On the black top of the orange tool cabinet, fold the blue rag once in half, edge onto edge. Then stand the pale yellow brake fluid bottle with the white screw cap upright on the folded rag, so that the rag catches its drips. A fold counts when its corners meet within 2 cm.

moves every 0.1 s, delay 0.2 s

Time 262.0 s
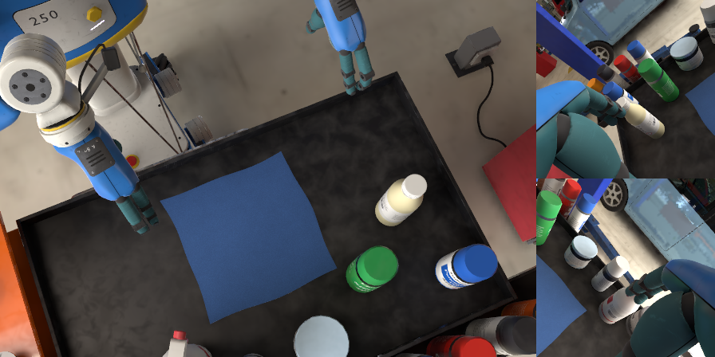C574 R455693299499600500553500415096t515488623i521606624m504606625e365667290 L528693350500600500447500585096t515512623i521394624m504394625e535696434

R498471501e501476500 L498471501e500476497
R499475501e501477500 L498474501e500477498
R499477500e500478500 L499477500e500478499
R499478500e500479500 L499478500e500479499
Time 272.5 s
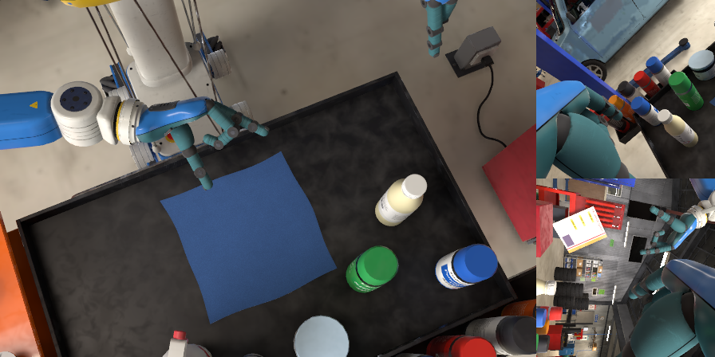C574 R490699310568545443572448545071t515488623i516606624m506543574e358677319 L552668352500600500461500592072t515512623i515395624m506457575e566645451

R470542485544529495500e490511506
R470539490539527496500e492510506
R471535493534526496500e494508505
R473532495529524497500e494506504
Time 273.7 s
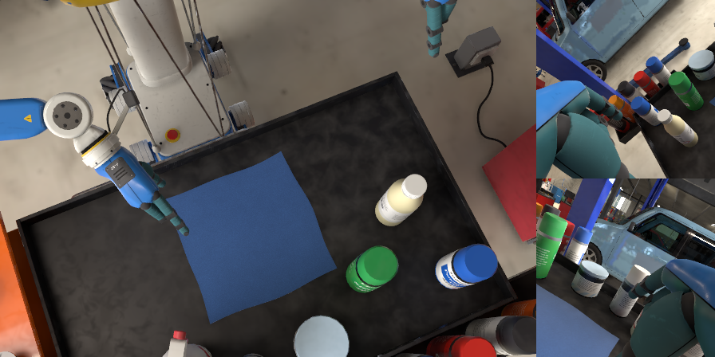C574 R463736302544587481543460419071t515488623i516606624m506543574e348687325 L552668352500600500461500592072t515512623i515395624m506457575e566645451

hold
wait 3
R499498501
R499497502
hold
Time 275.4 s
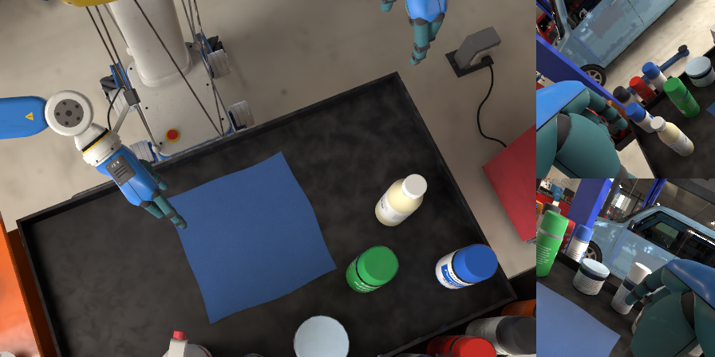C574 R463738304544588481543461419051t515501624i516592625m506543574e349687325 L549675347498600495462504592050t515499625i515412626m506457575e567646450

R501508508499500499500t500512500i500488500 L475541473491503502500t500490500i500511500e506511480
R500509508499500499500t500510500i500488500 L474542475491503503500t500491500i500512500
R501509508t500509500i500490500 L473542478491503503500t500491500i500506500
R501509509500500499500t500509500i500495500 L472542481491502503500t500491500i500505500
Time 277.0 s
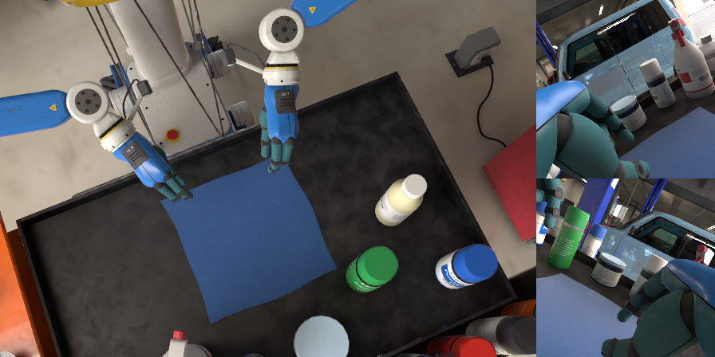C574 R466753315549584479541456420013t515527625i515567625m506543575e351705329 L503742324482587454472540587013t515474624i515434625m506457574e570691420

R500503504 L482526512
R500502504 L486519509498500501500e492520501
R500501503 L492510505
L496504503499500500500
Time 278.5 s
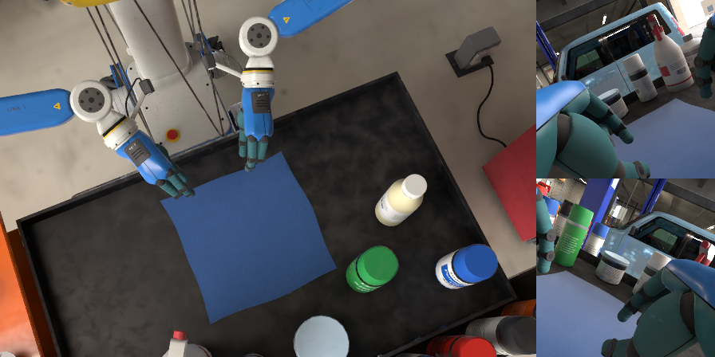C574 R466756317550584479541456420013t515527624i515567625m506543575e351708330 L494755329480584449472545585014t515474624i515434625m506457574e564709421

R514513492499499500500e514508496 L502514487
R515516491 L502516485
R514517492 L502517487
R511517494 L501517491
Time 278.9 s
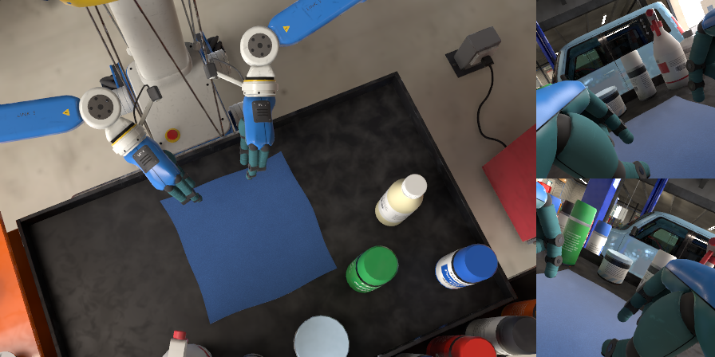C574 R470759315550584479542455421013t515527624i515567625m506543575e355710329 L494759325481584449472545585014t515474624i515434625m506457574e563710420

R506515497 L501515496
R501512500 L500512499
R499507502 L499507501
R499502501
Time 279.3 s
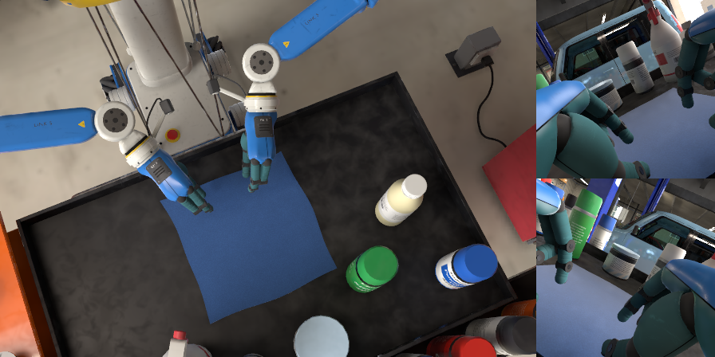C574 R474766312550584479542455421013t515527624i515567625m506543575e359714330 L495766322480584449472545585014t515474624i515434625m506457574e561714418

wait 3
L500499501
R499500501 L500500501
R499503501 L500502501
R500504501 L500503501
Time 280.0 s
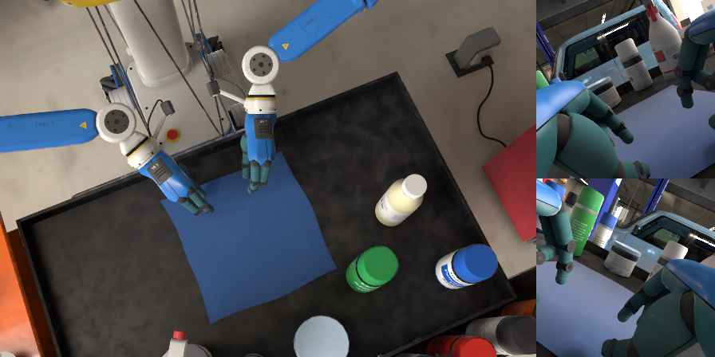C574 R474768312550584479542455421013t515527624i515567625m506543575e359716330 L495767322480584449472545585014t515474624i515434625m506457574e560716419

R500504501 L500504501e499500497
R500504501 L499504501
R499504501 L499504500
R500498501 L500498501
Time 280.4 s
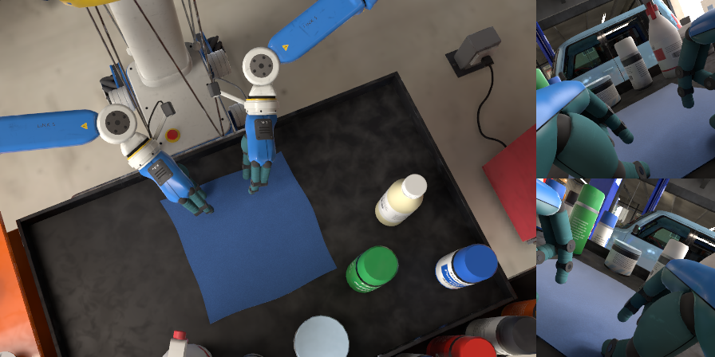C574 R474769312550584479542455421013t515527624i515567625m506543575e359717331 L495769322480584449472545585014t515474624i515434625m506457574e560716419

Rt500497500
hold
Rt500499500
hold
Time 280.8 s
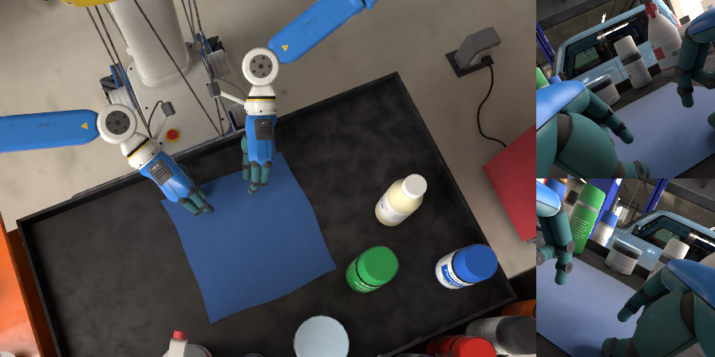C574 R474770312550584479542455421013t515527624i515567625m506543575e359717331 L495769322480584449472545585013t515473624i515434625m506457574e560716418

R499499501
R500499501
R502500502 L497500499
R505501504 L494502497
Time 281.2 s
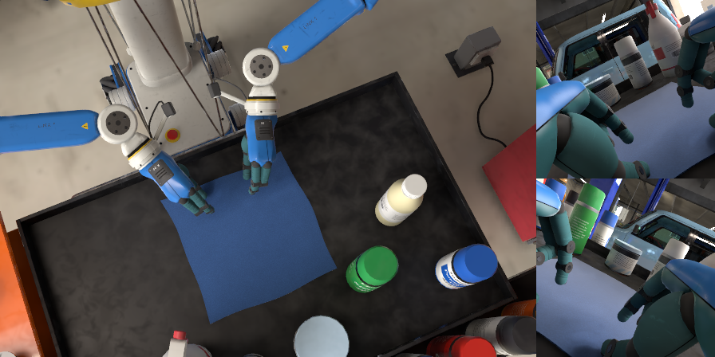C574 R474770312550584479542455421014t515526624i515567625m506543575e360717331 L495769322480584449472545585014t515474624i515434625m506457574e560716418

R509501505 L490501495500499500500
R511501506 L488500495
R508500504t499497501 L491500497
hold
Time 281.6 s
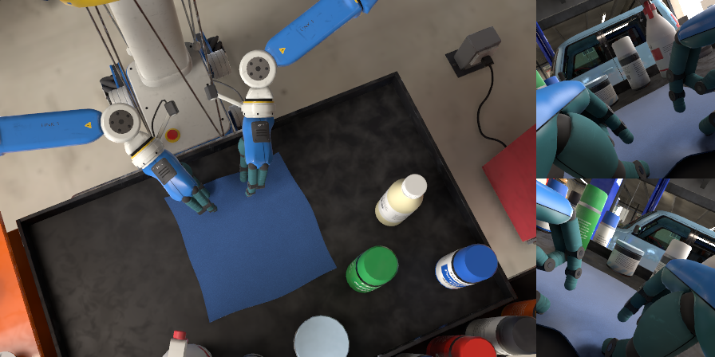C574 R476770313550584479542455421012t516528624i515567625m506543575e361718331 L493770321481584449471545585013t515473624i515434625m506457574e558718417

Lt500501501
Rt500496501 L499499501t500502501
hold
R499496500t500495501 L500496501
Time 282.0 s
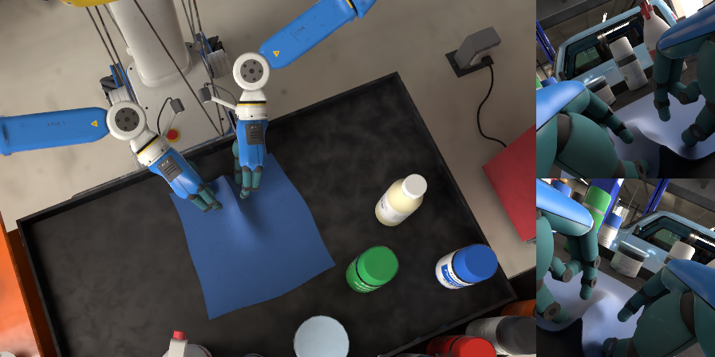C574 R478770314550584479542455421012t515528624i515567625m506543575e363719331 L491770320481584449471545585012t515472624i515434625m506457574e557719415

R497489500 L502489501
R493484502t499496500 L504483506
R487481507t500500499e488487497 L505481514
R481484513t500502499e483487500 L504484523t500499500e511488513
R478489517 L503489528e510490517
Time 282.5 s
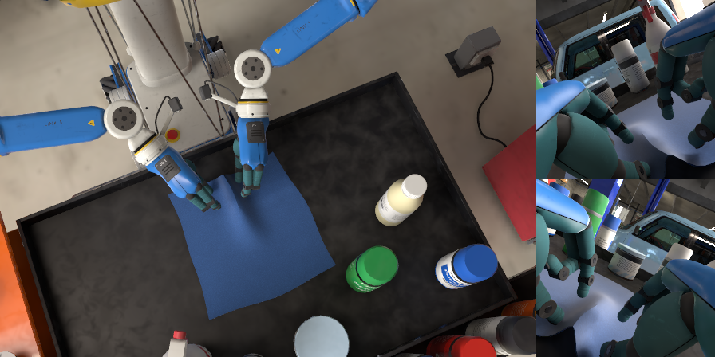C574 R477767314550584479542455421016t515524625i515567625m506543575e362718331 L492767320481584449471545585014t515474625i515434625m506457574e558717416

R478494518 L502493528e508493518
R482496515t500501500 L501496524
R487497510 L501497516
R494498505
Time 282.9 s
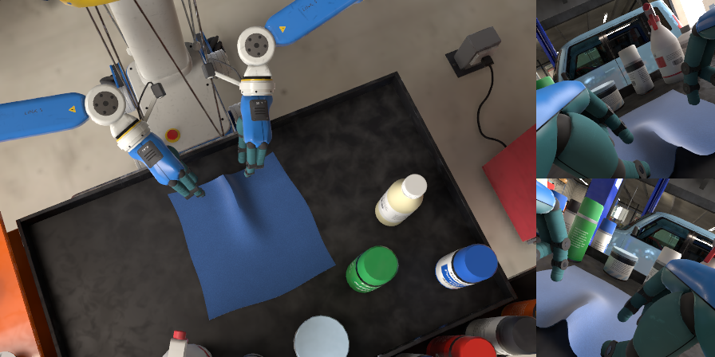C574 R469763320550584479542455421015t515525624i515567625m506543575e355714332 L493762330481584449471545585013t515473625i515434625m506457574e562713422

L500499502
hold
hold
hold
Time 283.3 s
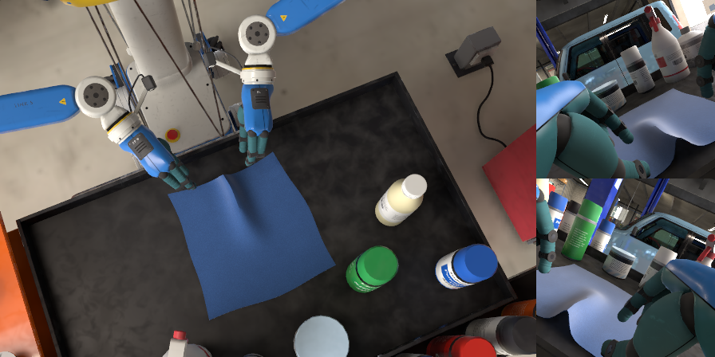C574 R466762322550584479542455421014t515526624i515567625m506543575e352714333 L494762334481584449471545585013t515473625i515434625m506457574e563713425

hold
L499499501
L498499501
hold
hold
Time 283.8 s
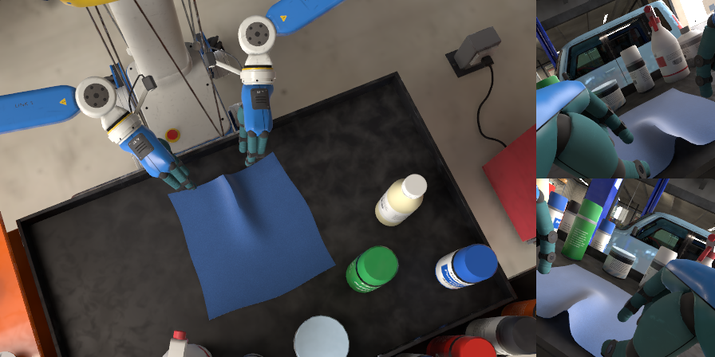C574 R466762322550584479542455421014t515526624i515567625m506543575e352714333 L493762334481584449471545585013t515473625i515434625m506457574e563713425

hold
R499500493 L495499499500498497500t500509500i500490501
R499501484 L490500496500496494500
R499503474 L484501493500493490500i500492500
R499506470 L481501492500491488500
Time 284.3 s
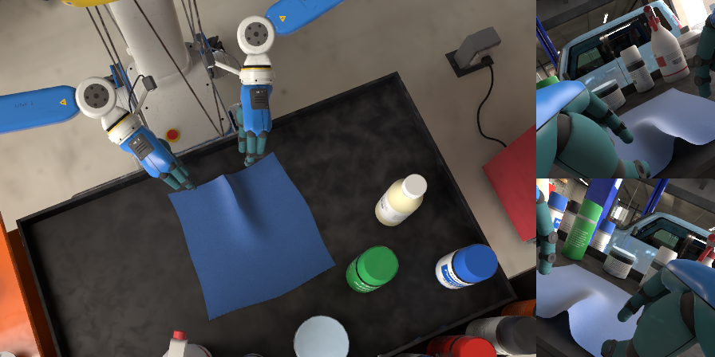C574 R466762321550584479542455421014t515526624i515567625m506543575e352713333 L493762334482584449471545584016t515475625i515432625m506457574e562714425

R499510475e502495496 L479501491500491488500e471527468
R499513485 L480502492500491488500e469524469
R499514495500499500500 L483501493500492489500e472519474
R500513500 L487500496500494492500e476514481
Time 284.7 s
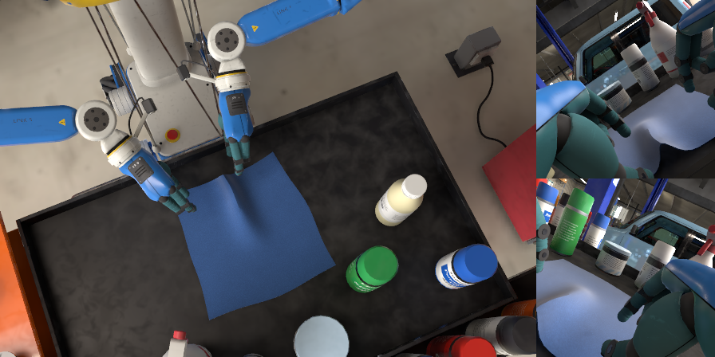C574 R466765311550584479542455421014t515526624i515567625m506543575e352711332 L487763331500586448469549581027t515482625i515424625m506457574e553724415

R500507502500500500500 L492499498500497495500
hold
hold
hold
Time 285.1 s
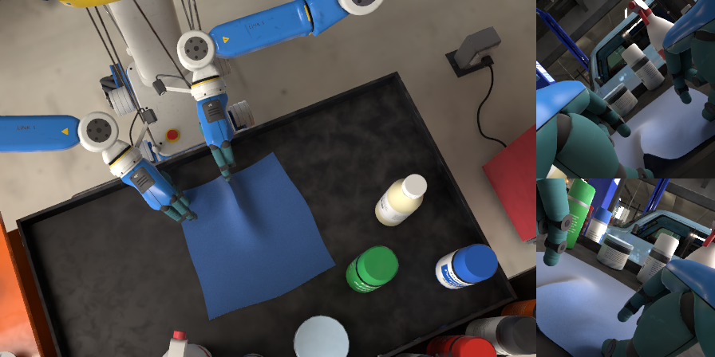C574 R466770309551584479542455421013t516527624i515567625m506543575e352713332 L482764328514585449468553579027t515482625i515424625m506457574e544730407

Rt499497501
hold
hold
Rt499496501 L501499501
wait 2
Rt499495501
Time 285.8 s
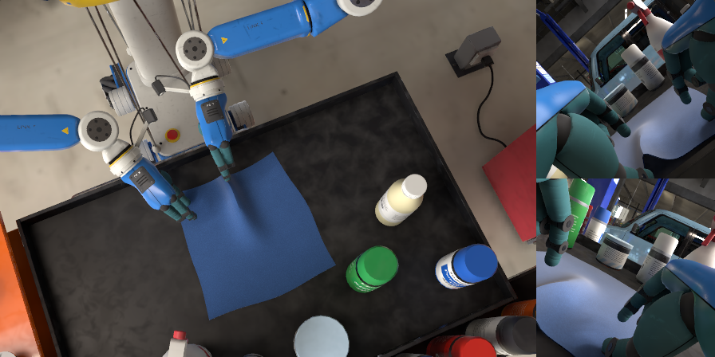C574 R466770309550584479542455421012t515528624i515567625m506543575e352713332 L482764328514585449468553579027t515482625i515424625m506457574e544730407

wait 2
Rt499495501 L500504497
Rt499494501 L501508494
L502508490
L504505488
L505502486
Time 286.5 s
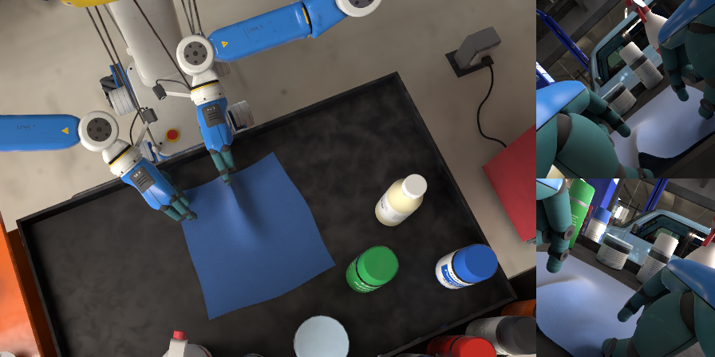C574 R466770309550584479542455421013t515527625i515567625m506543575e352713332 L482766326514585449468553579027t515482625i515424625m506457574e543730406

L507500487
Rt499493500 L512499493e506493498
L516498499e511491504
Rt498493500 L519499505e514491509
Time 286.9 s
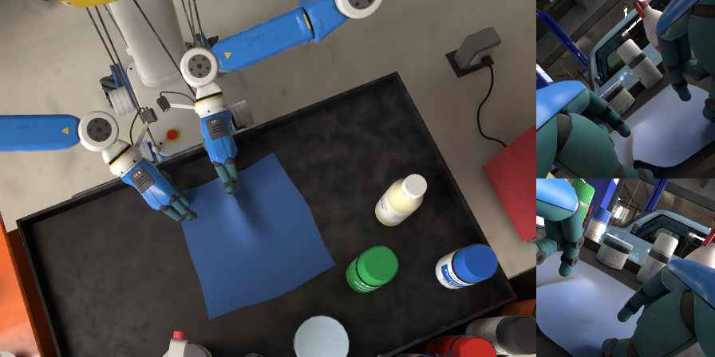C574 R466770309550584479542455421013t515527625i515567625m506543575e352713332 L485767321514585449468553579027t515482625i515424625m506457574e543729405

L520499508t500498500e514492512
Rt498494501 L520500510t500492499i500505500e514492514
L520499510t500498500i500503500e514491514
L520499509t500492498i500507499m500500499e514490514
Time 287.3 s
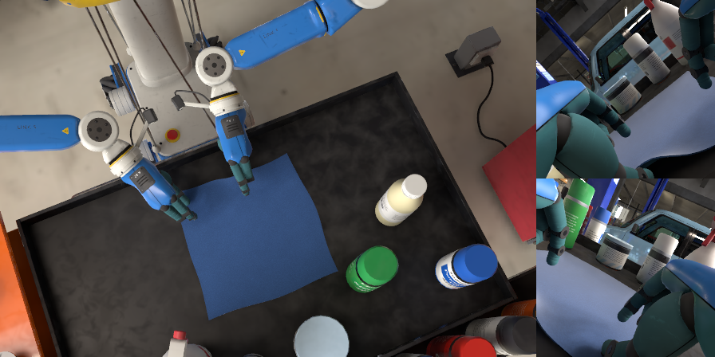C574 R466770309550584479542455421014t515526624i515567625m506543575e352713332 L492767323514585449468553579026t515481625i515424625m506457574e548726408

L520499509t500502500i500501500m500500501e513490513
L519499508i500499500m500500501e512490513
L516499507e510492511
L511499505e506495507
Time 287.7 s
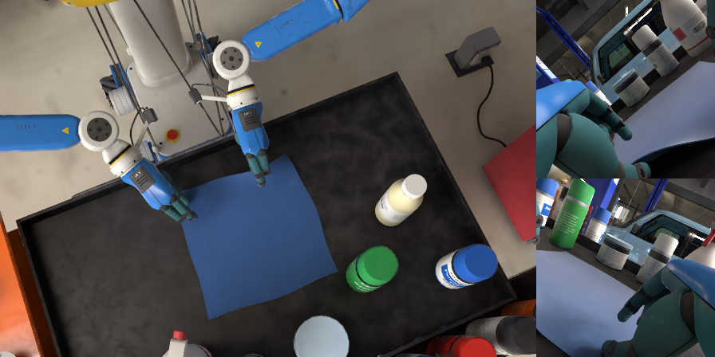C574 R466770309550584479542455421014t515526624i515567625m506543575e352713332 L500767326514585449468553579019t515476624i515428625m506457574e554722414

Rt499495501 Le502498503
Rt499495502
hold
hold
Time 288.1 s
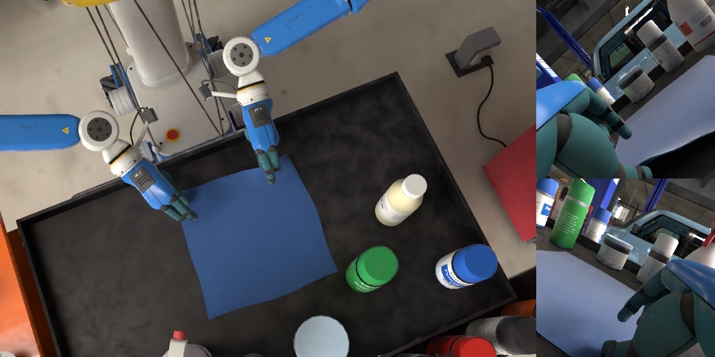C574 R466770309550584479542455421014t515526624i515567625m506543575e352713332 L503767327514585449468553579022t515479624i515426625m506457575e557720417

Rt499495501
Lt500495500i500504500
Rt499495500
Li500504500
Lt500496500i500504500
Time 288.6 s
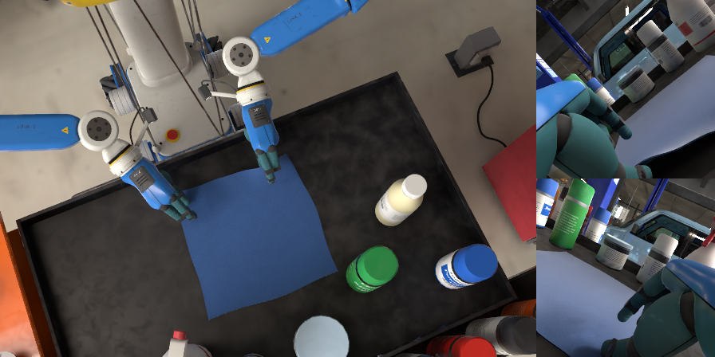C574 R466769309550584479542455421014t515526625i515567625m506543575e352713332 L503767327514585449468553579020t515477624i515428625m506457575e557720417

Lt500496500i500504500
Li500504500
Lt500496500i500504500
Lt500496500i500504500
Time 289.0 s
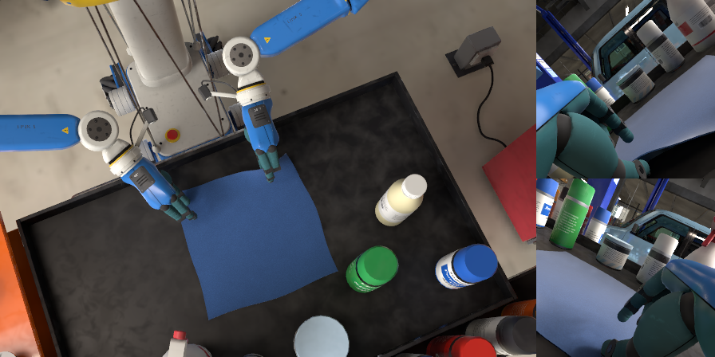C574 R466770309550584479542455421014t515526624i515567625m506543575e352713332 L503767327514585449468553579012t515472624i516433625m506457575e557720417

Lt500496500i500504500
Lt500496500i500504500
Lt500496500i500505500
Lt499496500i500505500
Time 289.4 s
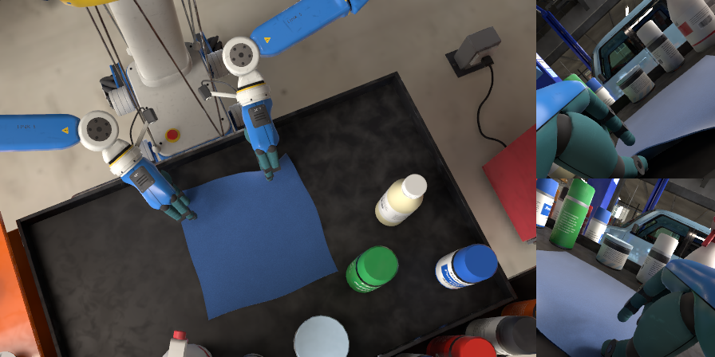C574 R466770309550584479542455421014t515526624i515567625m506543575e352713332 L503767327514585449468553579006t516468624i516437625m506457575e557720417

Lt499496500i500505500
Lt500496500i501505500
Lt500496500i501505500
Lt500496500i501505500
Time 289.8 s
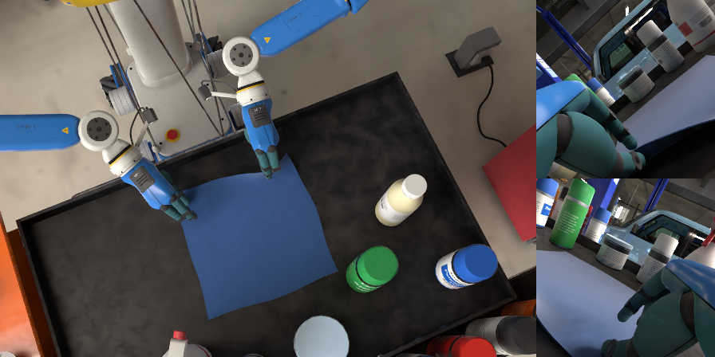C574 R466770309550584479542455421014t515526624i515567625m506543575e352713332 L503767327514585449468553579000t515463624i516443626m506457575e557720417

Rt499495500 Lt500495500i500505499
Lt500494500i501506499
Lt500492499i501507498
Lt501494498i501507498m500500499
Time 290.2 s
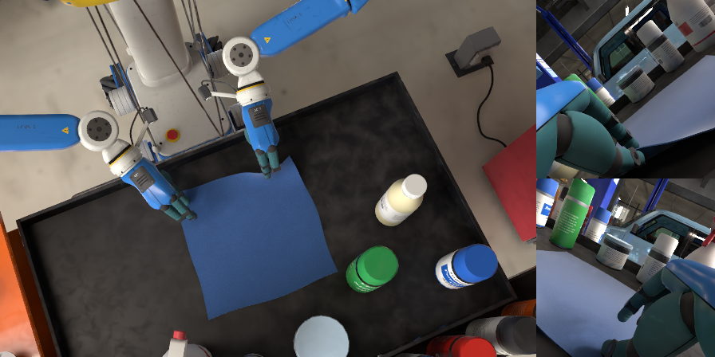C574 R466770309550584479542455421014t515526624i515567625m506543575e352713332 L503767327514585449468553579000t515461625i516446626m506457575e557720417

Rt499495501 Lt501489496i502513496m500500497
Lt502484494i503518494
Lm500500497
Li502517494m500500497
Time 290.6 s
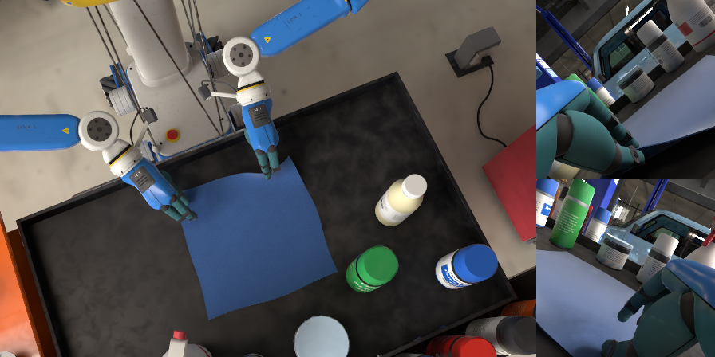C574 R466770309550584479542455421014t515526624i515567625m506543575e352713332 L503767327514585449468553579000t515461626i517446626m506457573e557720417

Lm500500497
R500499501t499488501i500507500 Lm500500497
R500491501t500484501i500509500 L500497501499501501500m500500497
R501482503t500483500 L500495501499502503500t502482493m500500497
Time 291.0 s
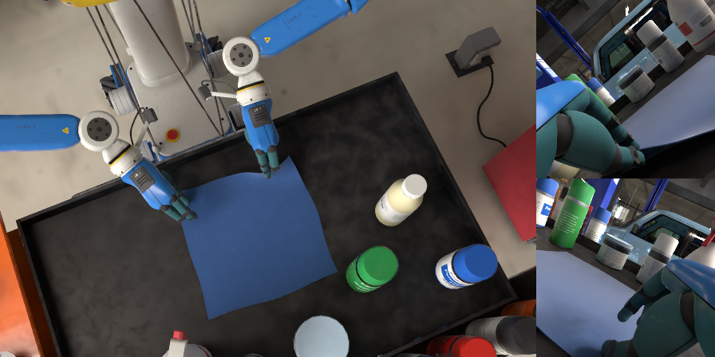C574 R466770309550584479542455421014t515526624i515567625m506543575e352713332 L503767327514585449468553579000t515461626i516447626m506457569e557720417

R509481510498501500500t500488500 L500493502500503505500m500500497
R519485518497502500500t500501500 L500492503500504505500m500500497
R526492524496503501500t500507500e529520497 L501492503499504505500
R528497526496504501500e534524499 L501492502499504506500m500499498
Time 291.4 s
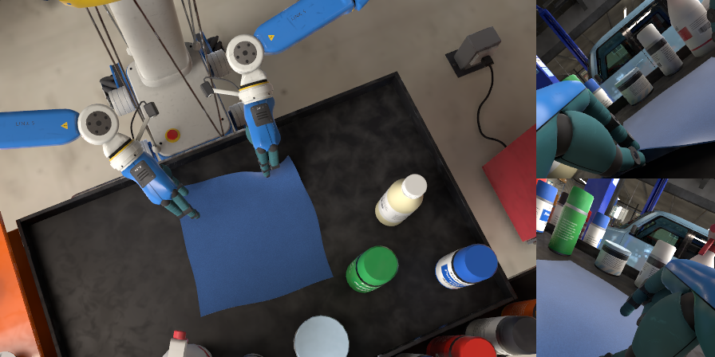C574 R468764311550584478541455421035t515509625i515576625m506543575e353712331 L503766328509585448468552580000t515462626i516448626m506457565e558719418

R529500527496504501500e536526502 L501492502500504506500
R528500526496504501500e536526505 L501492502500505506500m500499499
R524499523496503501500e533522506 L500493502499504505500m500499499
R519499520497502500500e527517506 L500495502499503504500
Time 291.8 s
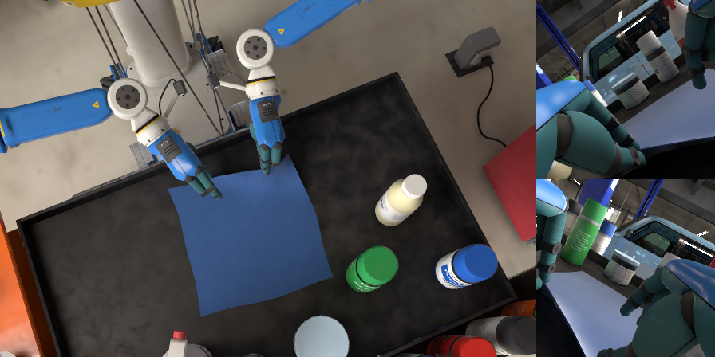C574 R479764321548583471538451421028t515516625i515576625m506543575e365721331 L503763328500585448469550581000t515462625i517448626m506456563e561715421

R511499512
R503499505500501500500
R499499501
hold
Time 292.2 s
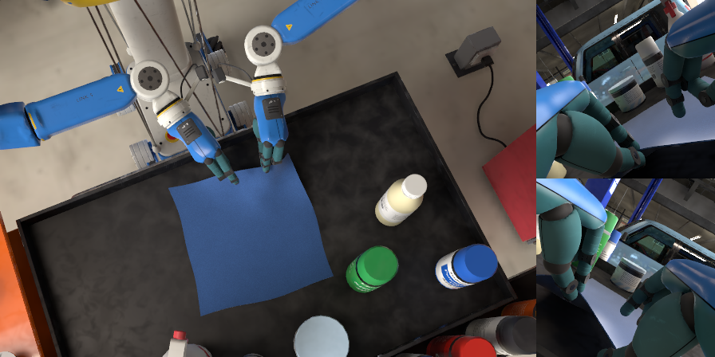C574 R486764327547582467536449422028t515517625i515576625m506543575e375727333 L503762328494585447470549582000t515462625i517448626m506455562e563712423

hold
L499498501
hold
R499499500
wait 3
R502504498
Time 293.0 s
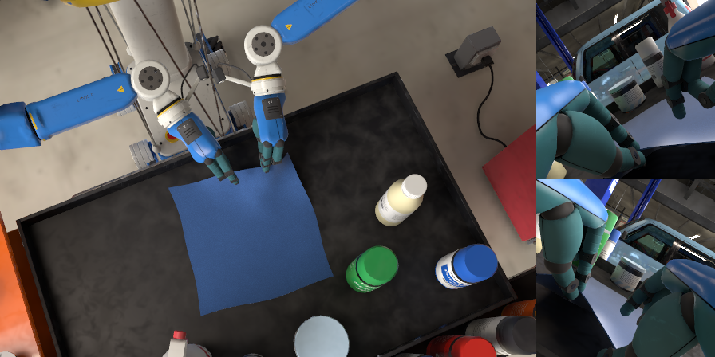C574 R485764327546582467536449422028t515517625i515576625m506543575e375728333 L503762328494585447470549582000t515462625i517448626m506455562e563712423

R506509496
R508509491
R508505488
R507501485
R506500484e505494494
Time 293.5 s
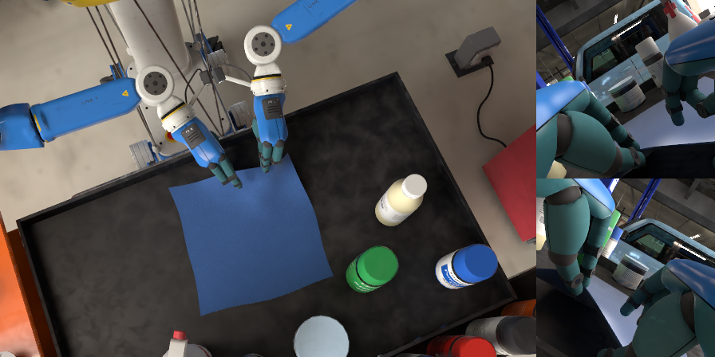C574 R487767325546582467536449422028t515517625i515576625m506543575e377729334 L503762328494585447470549582000t515462625i517448626m506455562e563712423

R502499484499500500500e503493493
R497499486499501501500
R488499491499502502500
R481498495498502503500
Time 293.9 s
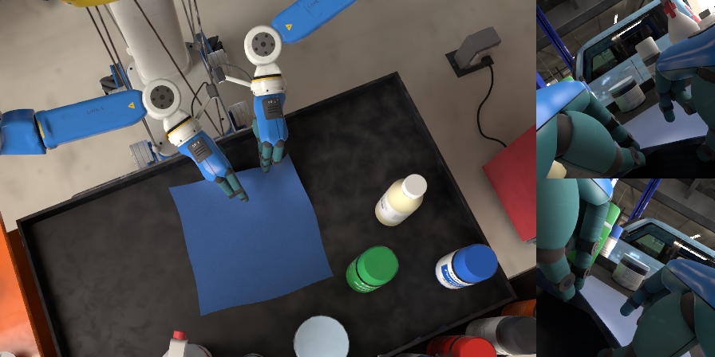C574 R490767318546582467536449422028t515517625i515576625m506543575e379727332 L503762328494585447470549582000t515462625i517448626m506455562e563712423

R477498498498502503500t500506499i500494499m500500499
R476499498498502503500t500503500i500498500e485493499
R477499498498502503500t501509499i501492499
R477499498498503504500t500499500i500502500
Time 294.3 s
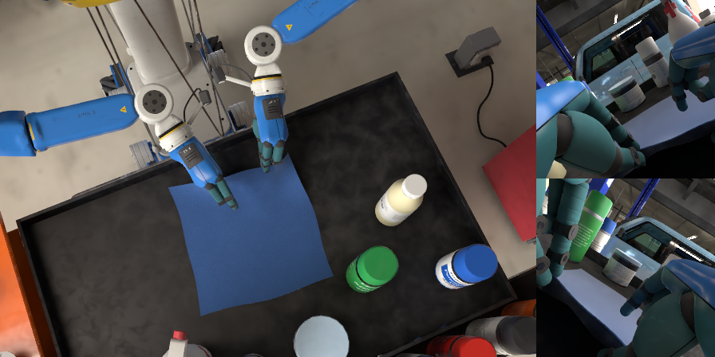C574 R484767315542583464536448422026t515518624i515575625m506543574e374725332 L503762328494585447470549582000t515462625i517448626m506455562e563712423

R477499498498503504500m500500501
R478498498498503503500i499504501
R479498498498502503500
R481499499498502503500
